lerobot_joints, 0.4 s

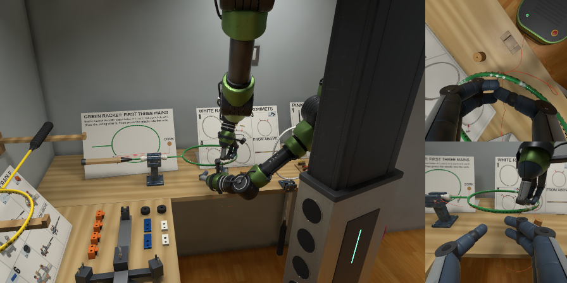R joints -71 11 38 -109 -49 -133, 417 99 910, 92 -30 -24, -28 -95 10, 29, tips 0 -24 145, 12 22 146, -12 22 146. L joints -32 25 49 -12 -97 -30, 504 -38 898, 9 -22 -97, -45 86 -24, 0, tips 0 5 129, 12 -4 131, -12 -4 131. Torso joints 845. Base. Camera -555 660 1561, 79 -45 -42, -49 -87 3
{"right_j1.pos": -71.2, "right_j2.pos": 10.5, "right_j3.pos": 38.0, "right_j4.pos": -108.9, "right_j5.pos": -49.4, "right_j6.pos": -132.6, "right_grip.pos": 23, "right_thumb_x.pos": 0.0, "right_thumb_y.pos": -23.6, "right_thumb_z.pos": 145.5, "right_index_x.pos": 11.5, "right_index_y.pos": 22.3, "right_index_z.pos": 146.4, "right_middle_x.pos": -11.5, "right_middle_y.pos": 22.3, "right_middle_z.pos": 146.4, "left_j1.pos": -31.9, "left_j2.pos": 25.1, "left_j3.pos": 48.9, "left_j4.pos": -12.1, "left_j5.pos": -97.3, "left_j6.pos": -30.0, "left_grip.pos": 0, "left_thumb_x.pos": 0.0, "left_thumb_y.pos": 4.9, "left_thumb_z.pos": 128.7, "left_index_x.pos": 11.5, "left_index_y.pos": -3.9, "left_index_z.pos": 130.6, "left_middle_x.pos": -11.5, "left_middle_y.pos": -4.2, "left_middle_z.pos": 130.6, "t1.pos": 844.8, "forward.pos": 0.0, "left.pos": 0.0, "turn_left.pos": 0.0}

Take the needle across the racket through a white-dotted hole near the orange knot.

{"right_j1.pos": -71.2, "right_j2.pos": 10.6, "right_j3.pos": 38.0, "right_j4.pos": -108.9, "right_j5.pos": -49.4, "right_j6.pos": -132.6, "right_grip.pos": 23, "right_thumb_x.pos": 0.0, "right_thumb_y.pos": -23.6, "right_thumb_z.pos": 145.7, "right_index_x.pos": 11.5, "right_index_y.pos": 22.1, "right_index_z.pos": 146.7, "right_middle_x.pos": -11.5, "right_middle_y.pos": 22.1, "right_middle_z.pos": 146.7, "left_j1.pos": -31.7, "left_j2.pos": 25.5, "left_j3.pos": 48.1, "left_j4.pos": -12.2, "left_j5.pos": -96.8, "left_j6.pos": -30.1, "left_grip.pos": 0, "left_thumb_x.pos": 0.0, "left_thumb_y.pos": 3.6, "left_thumb_z.pos": 127.8, "left_index_x.pos": 11.5, "left_index_y.pos": -2.2, "left_index_z.pos": 129.3, "left_middle_x.pos": -11.5, "left_middle_y.pos": -2.2, "left_middle_z.pos": 129.4, "t1.pos": 844.8, "forward.pos": -0.1, "left.pos": 0.0, "turn_left.pos": 0.0}
